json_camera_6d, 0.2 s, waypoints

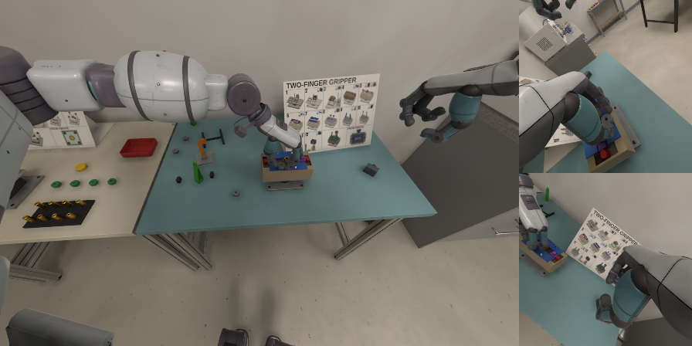R 382 -103 423, 0 63 78, -26 -75 61, 13, tips 24 34 133, 26 82 135, 9 54 93. L 74 -34 582, 0 64 77, -100 -2 2, 23, tips 23 -36 152, 34 -78 154, 9 -80 154. Base. Head 11 51. Camera 561, 0 -63 -77
{"right": {"position": [0.382, -0.103, 0.423], "rotation": [-0.967, 0.201, -0.159, -0.256, -0.750, 0.610], "gripper": 0.013, "thumb": [0.024, 0.034, 0.133], "index": [0.026, 0.082, 0.135], "middle": [0.009, 0.054, 0.093]}, "left": {"position": [0.074, -0.034, 0.582], "rotation": [-0.025, 0.769, -0.639, -1.000, -0.016, 0.019], "gripper": 0.023, "thumb": [0.023, -0.036, 0.152], "index": [0.034, -0.078, 0.154], "middle": [0.009, -0.080, 0.154]}, "base": [0.000, 0.000, 0.000], "head": [0.185, 0.885]}

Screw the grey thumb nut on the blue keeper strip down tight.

{"right": {"position": [0.382, -0.103, 0.422], "rotation": [-0.967, 0.200, -0.157, -0.254, -0.745, 0.616], "gripper": 0.014, "thumb": [0.024, 0.034, 0.133], "index": [0.025, 0.082, 0.135], "middle": [0.009, 0.054, 0.093]}, "left": {"position": [0.075, -0.034, 0.581], "rotation": [0.252, 0.749, -0.613, -0.968, 0.204, -0.149], "gripper": 0.021, "thumb": [0.023, -0.036, 0.153], "index": [0.034, -0.078, 0.154], "middle": [0.009, -0.080, 0.154]}, "base": [0.000, 0.000, 0.001], "head": [0.185, 0.885]}
